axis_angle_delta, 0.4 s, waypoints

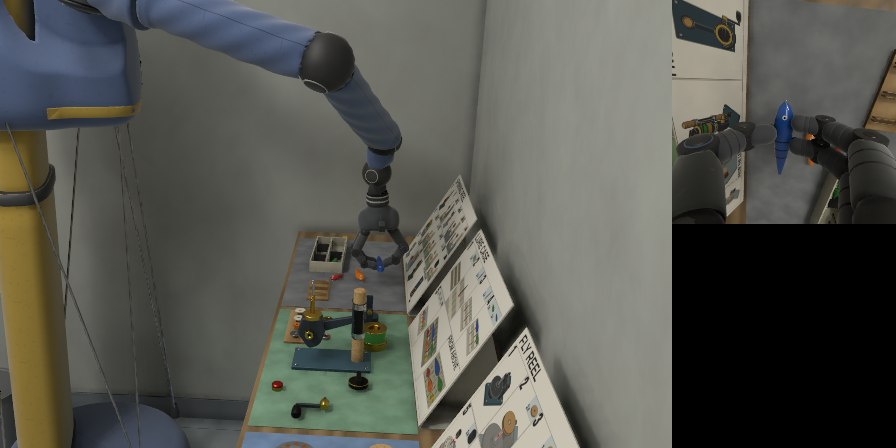R 782 -221 60, 8 1 -100, -97 23 -8, 15, tips 0 -20 159, 15 17 160, -15 17 160. Camera 170 -2038 811, 25 92 -32, 97 -25 3

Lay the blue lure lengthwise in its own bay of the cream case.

position: -3.1 12.5 3.1; rotation: 0.23 -0.96 -0.15 14.3; gripper: 0.0; thumb: 0.0 0.4 -0.2; index: 0.0 -0.4 -0.1; middle: 0.0 -0.4 -0.1
